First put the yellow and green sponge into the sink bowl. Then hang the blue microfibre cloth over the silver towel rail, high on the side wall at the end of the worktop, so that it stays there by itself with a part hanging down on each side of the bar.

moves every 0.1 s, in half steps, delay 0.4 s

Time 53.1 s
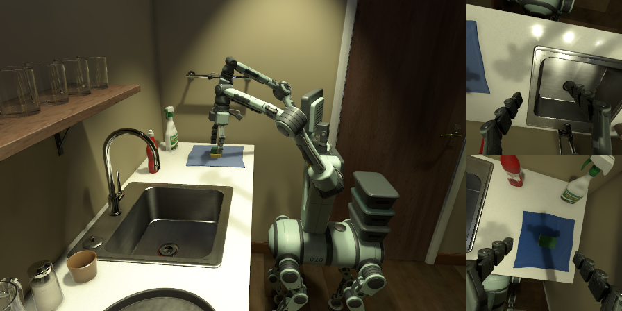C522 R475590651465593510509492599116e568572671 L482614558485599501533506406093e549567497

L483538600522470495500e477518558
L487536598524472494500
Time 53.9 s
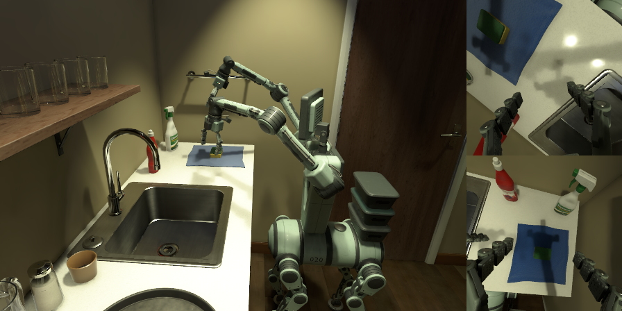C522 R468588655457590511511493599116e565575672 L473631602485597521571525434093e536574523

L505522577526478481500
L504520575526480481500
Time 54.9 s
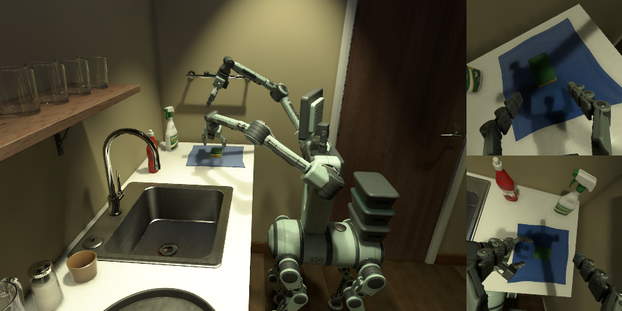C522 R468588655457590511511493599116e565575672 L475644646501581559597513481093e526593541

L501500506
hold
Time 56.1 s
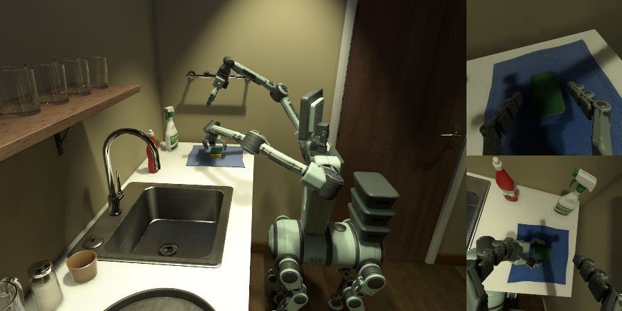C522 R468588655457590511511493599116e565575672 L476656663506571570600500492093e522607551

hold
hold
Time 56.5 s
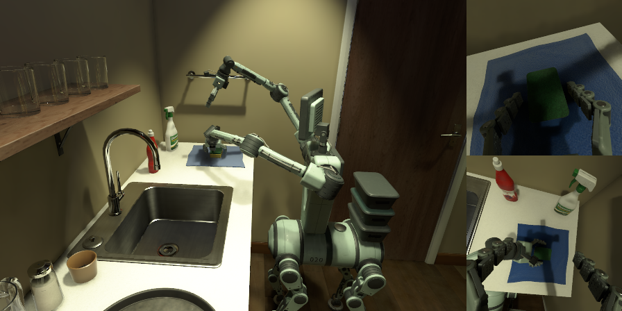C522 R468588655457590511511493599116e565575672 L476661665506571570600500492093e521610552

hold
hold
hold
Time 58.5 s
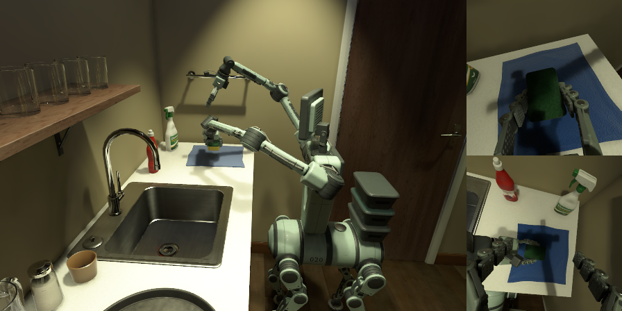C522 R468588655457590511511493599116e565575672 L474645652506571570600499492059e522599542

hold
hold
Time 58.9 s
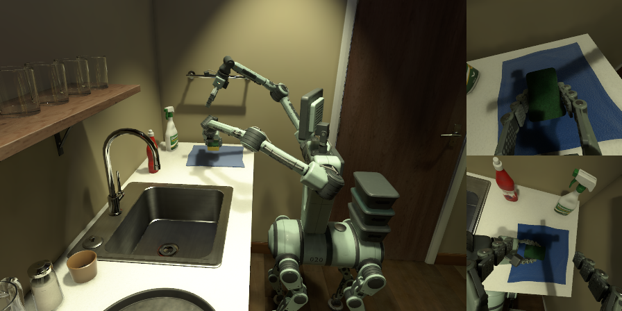C522 R468588655457590511511493599116e565575672 L474645652506571570600499492054e522599542

R499500498500500500460 L474494421497496499500
R500500500500500500460 L472494409496494497500
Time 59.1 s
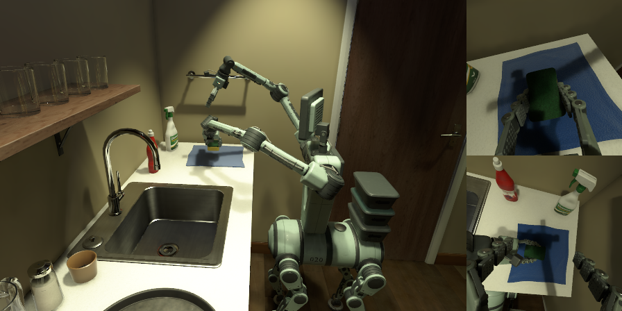C522 R468588655457590511511493599116e565575672 L474645652506571570600499492054e522599542

R500500500500500500460 L470494401498494496500e500482428
R500500500500500500460 L470496401498494496500e503484428
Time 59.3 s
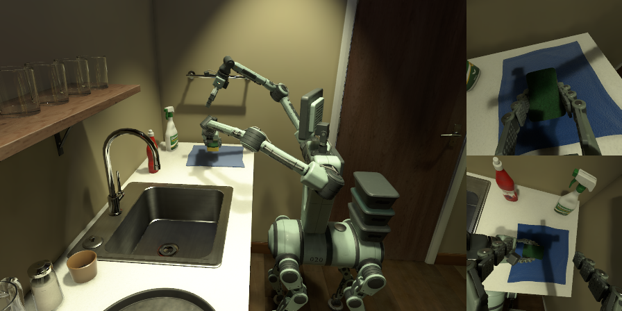C522 R468588655457590511511493599116e565575672 L473645649506571570600498493054e522599540

R500500500500500500471 L471494400496492497500
L473496399496492497500
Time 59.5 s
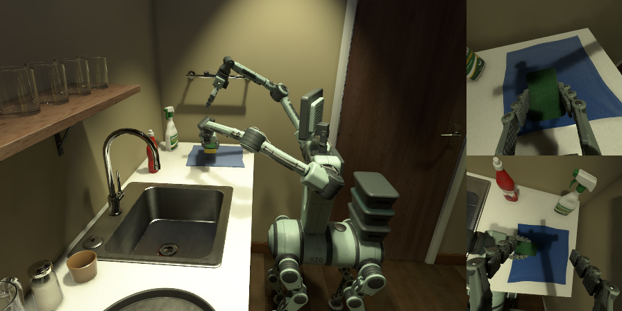C522 R468588655457590511511493599100e565575672 L470644639505572569600498495054e521597533

L473498399497492499500
L473500399497492499500
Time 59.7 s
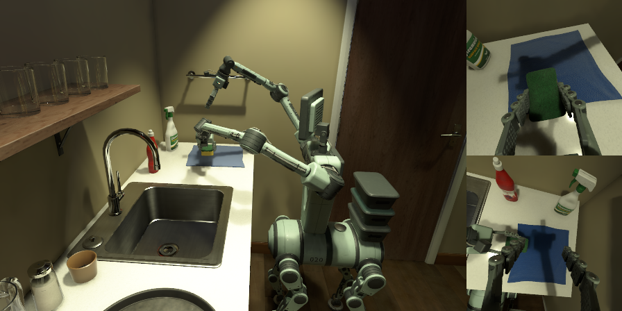C522 R468588655457590511511493599074e565575672 L466643628504572569600497497054e521595525

L475500398497492499500e515494435
L476500400498490501500e521494437
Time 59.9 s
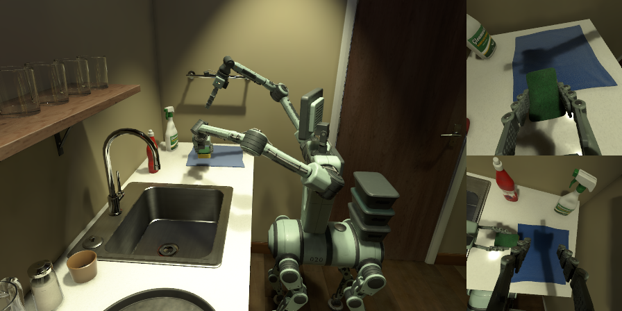C522 R468588655457590511511493599051e565575672 L463643617502573568600496501054e521594517

L479502400498490501500e521498437
L479508398497490499500e521504437
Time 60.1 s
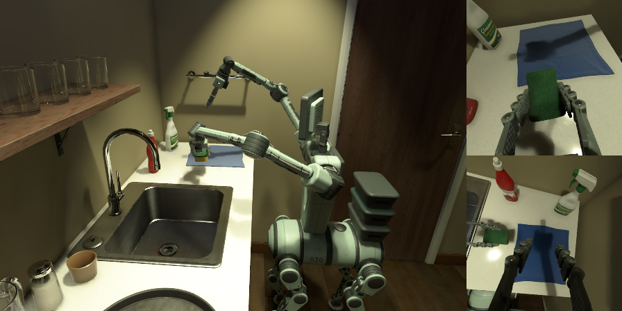C522 R468588655457590511511493599050e565575672 L460643606500573568600496504054e522593508

L479516398497490499500
R501504497 L481524401500490500500e516526432
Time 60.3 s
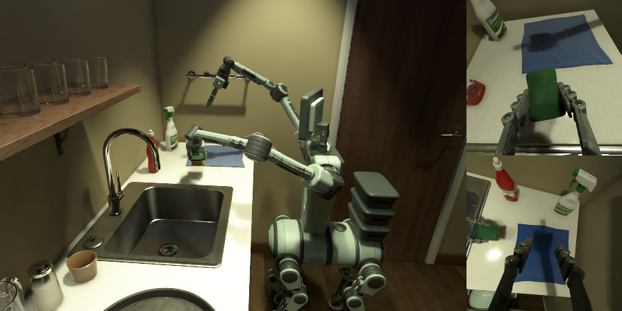C522 R468588655457590511511493599050e565575672 L458643597498574568600496507054e524593500

R502522492500498496500 L483536405498490501500e515530435
R502546483498496492500 L486548410497490499500e515530444
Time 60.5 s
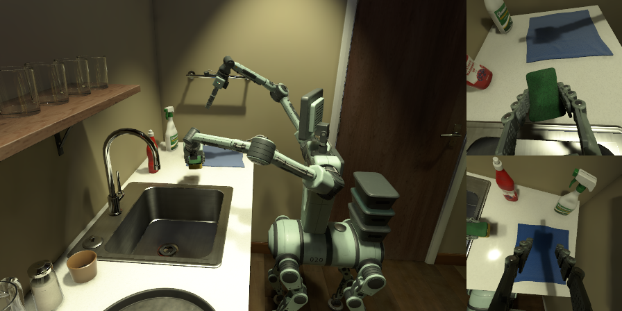C522 R468588655457590511511493599050e565575672 L455643583494574567599497512054e526593493

R502572478496494488500 L487558416497490499500e512542446
R506588474497490486500 L488568422496490497500
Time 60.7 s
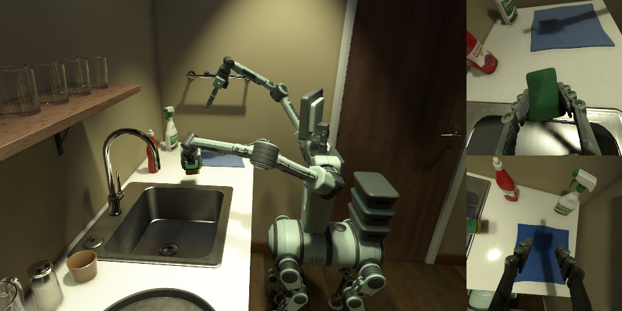C522 R468588655457590511511493599050e565575672 L453645572492574567599497516054e528594486

R508592468497490486500 L490578430496492497500
R509592470495490487500 L493584440497492499500
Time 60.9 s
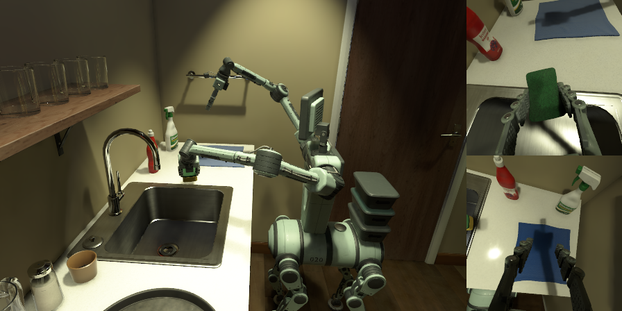C522 R469591654459591510509493599050e565575673 L451649561489574566598497520054e530597478

R511594469496488488500e492524520 L497588447497492499500e504550466
R513594468496488488500e493522517 L498592454496494497500
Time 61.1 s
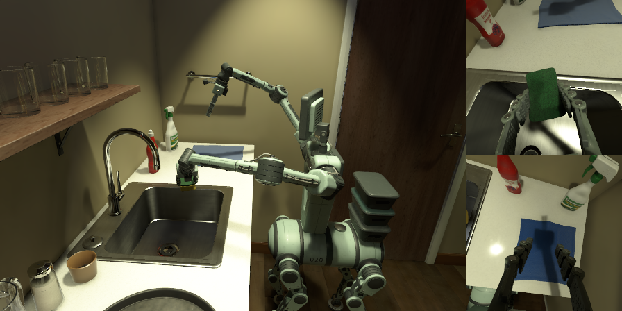C522 R469600651463593508506494600050e564578675 L450656552487575565597497524054e532602472

R514592470497490490500e492524518 L500594462497494499500
R515592474497490490500e492528518 L501590468497494499500
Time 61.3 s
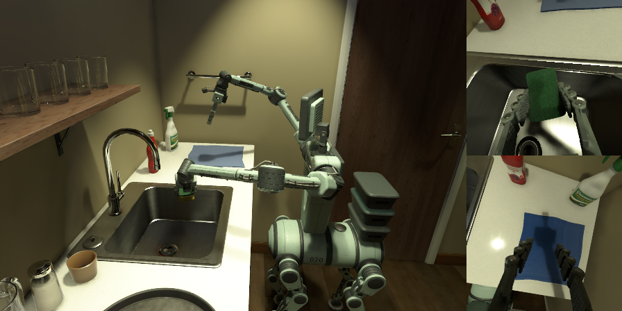C522 R470610647467594505502495600050e563581677 L449665545485576564596496527054e532606468

R517590473496488493500e492528518 L502578474498494501500
R516588471497488495500e491528516 L502564478
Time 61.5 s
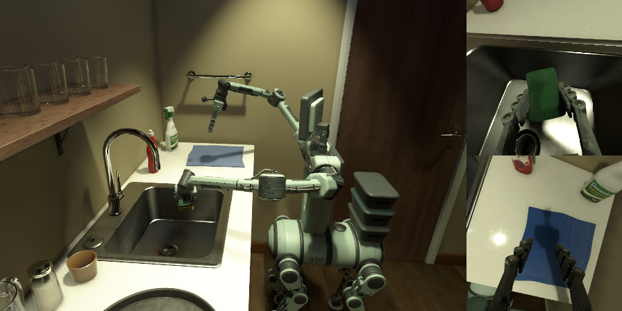C522 R471621644471596503497496600050e562584680 L449675539484576562595496529054e533611464

R515570476497490495500e492522511 L505554484
R510548485498494496500 L505544488
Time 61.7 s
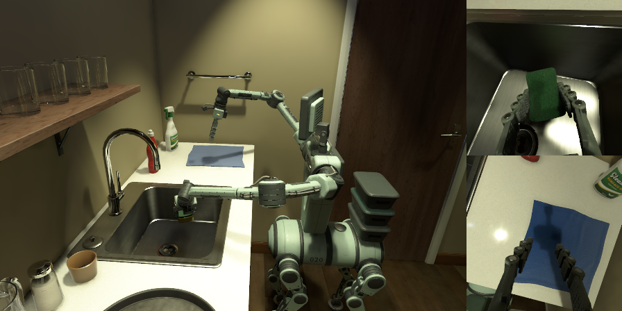C522 R473631641475597501494497600050e561586681 L449686535483577561595496532054e533616462

R505524493 L502524495
L501506497498498501500
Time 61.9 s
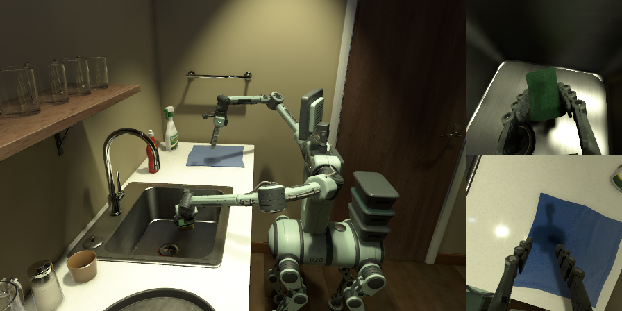C522 R475641638477597499489498599050e560589683 L449694533481577561594496533054e533620460

R502500499 L500500500
hold
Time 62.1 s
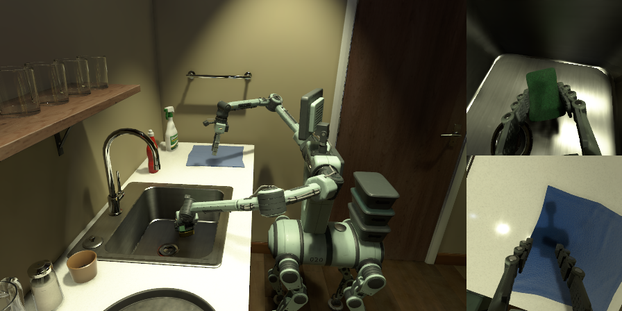C522 R476648635479598498486499599050e559592685 L449700531481577561594496533054e533623460

hold
hold
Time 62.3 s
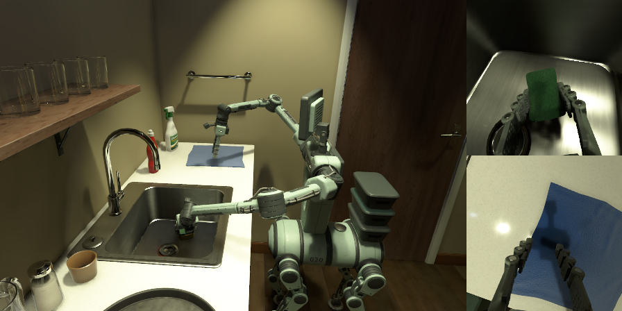C522 R476650635479598497485499599050e559593685 L449702530481577561594497534054e533624459

L500500500500500500540
hold
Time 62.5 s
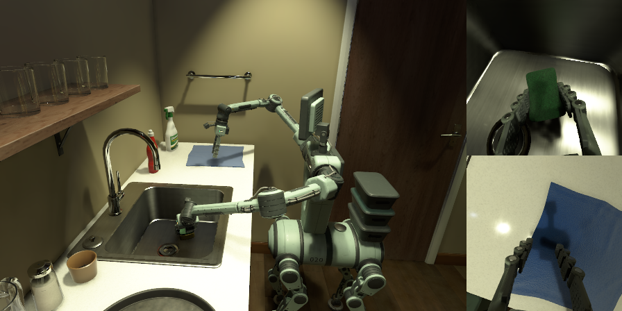C522 R477650635479598497485499599050e559593685 L449702530481578560594497534054e533624459

hold
hold
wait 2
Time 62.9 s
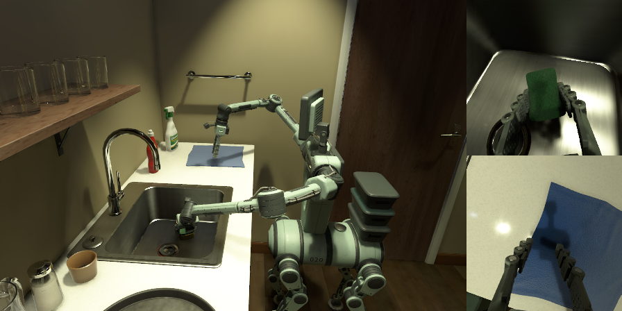C522 R477650635479598497485500599050e559593685 L449702530481578560594497534054e533624459

hold
hold
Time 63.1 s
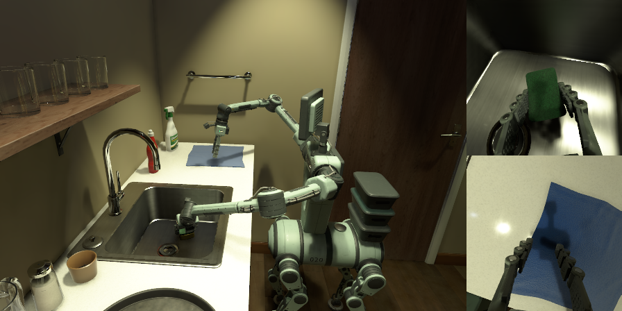C522 R477650635479598497485500599050e559593685 L449702530481578560594497534061e533624459

L504486503
L506464508502500499500
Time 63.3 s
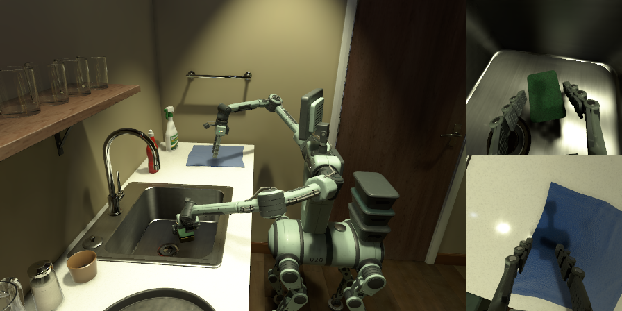C522 R477650635479598497485500599050e559593685 L449702530481578560594497534084e533624459

R501500502 L511438512
L517416516502502499500
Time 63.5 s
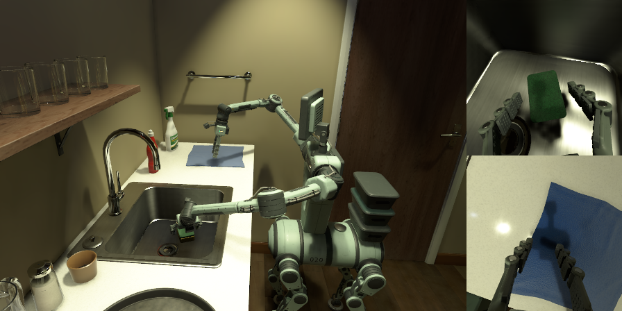C522 R477650635479598497485500599050e559593685 L449702530481578560594497534094e533624459

L521404518
L521402518504500498500e523458492
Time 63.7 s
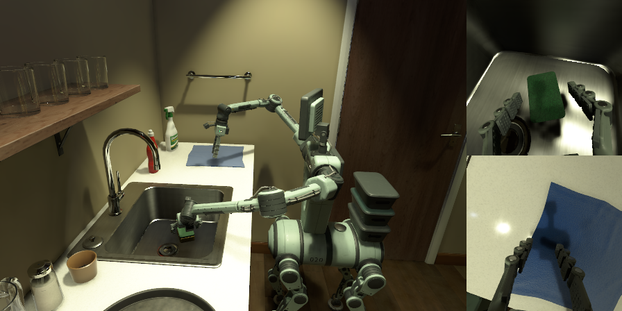C522 R476650635479598497485500599050e559593685 L450700531481577560594497534094e533623459

R502510504 L521402518504500500500e522458495
R506528511 L521402518504502500500e522462495
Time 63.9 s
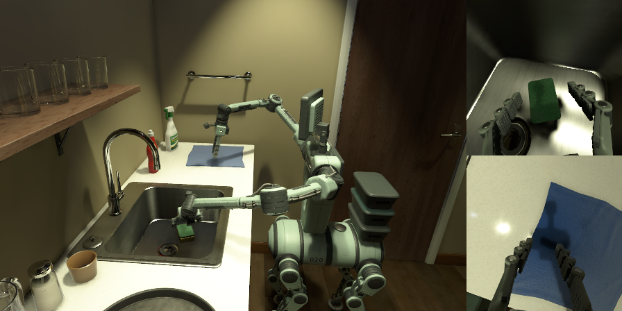C522 R476650635479598497485500599050e559593685 L451692532481577561594496534094e535621458

R508542511 L521402518504502500500e520468496
R506544506 L518402517505500502500e521468498
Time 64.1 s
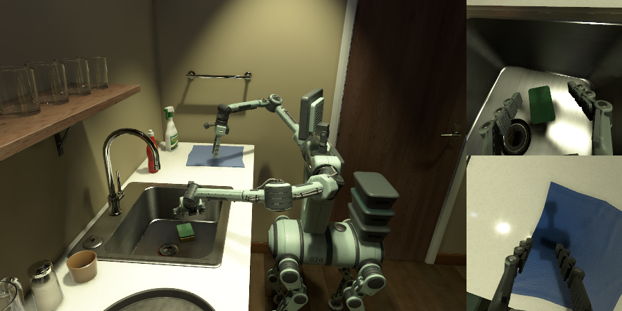C522 R477650635479598497485500599050e559593685 L454681534481577561594496534094e537616457

R501538502 L518414513505500502500e520472499
R500530500 L515436510503500501500
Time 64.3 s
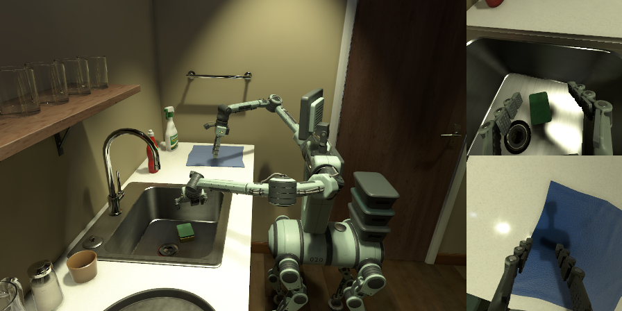C522 R477652635479598497485499599050e559593686 L456670536481576563594496534094e540611456

R500520500 L508460507503500501500
L505484504
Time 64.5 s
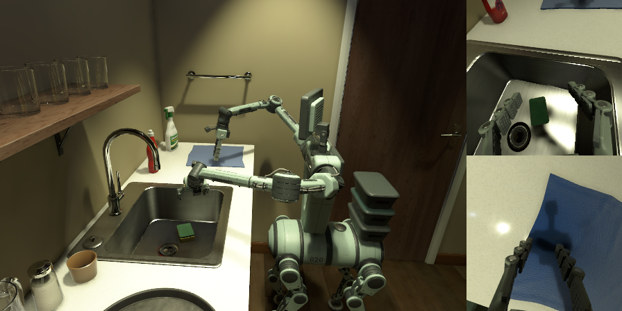C522 R478657636479598497485500599050e560595687 L458659538481574564594496534094e543607456

hold
R500504500499500498500
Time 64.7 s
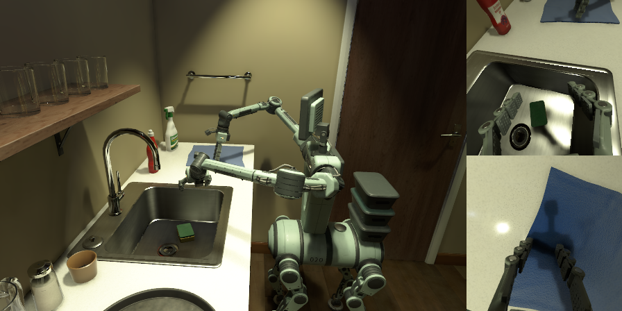C522 R478661637479598497485500599050e560597688 L460650539480573565594496534094e545604456

hold
hold
